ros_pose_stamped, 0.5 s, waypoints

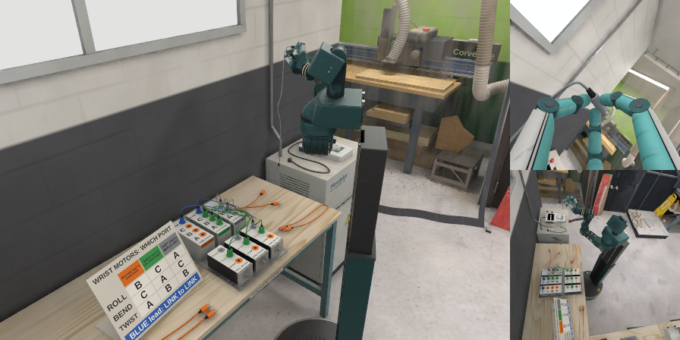R 236 -476 877, 33 -88 35, -94 -27 21, 16, tips 0 -17 151, 15 8 151, -13 8 151. Base. Camera -25 1326 1252, 22 -85 -48, -97 -24 -2
pose: {position: {x: 0.2365, y: -0.4762, z: 0.8772}, orientation: {x: 0.501, y: -0.269, z: 0.618, w: 0.543}}
gripper: {position: 0.0158}
thumb: {thumb_x: 0.0000, thumb_y: -0.0165, thumb_z: 0.1508}
index: {index_x: 0.0147, index_y: 0.0085, index_z: 0.1510}
middle: {middle_x: -0.0131, middle_y: 0.0076, middle_z: 0.1506}
base: {forward: 0.0000, left: 0.0000, turn_left: 0.000}

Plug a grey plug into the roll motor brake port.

pose: {position: {x: 0.1959, y: -0.5063, z: 0.7001}, orientation: {x: 0.619, y: -0.282, z: 0.608, w: 0.409}}
gripper: {position: 0.0008}
thumb: {thumb_x: 0.0010, thumb_y: -0.0109, thumb_z: 0.1489}
index: {index_x: 0.0066, index_y: -0.0016, index_z: 0.1461}
middle: {middle_x: -0.0087, middle_y: 0.0106, middle_z: 0.1501}
base: {forward: 0.0001, left: 0.0000, turn_left: 0.000}
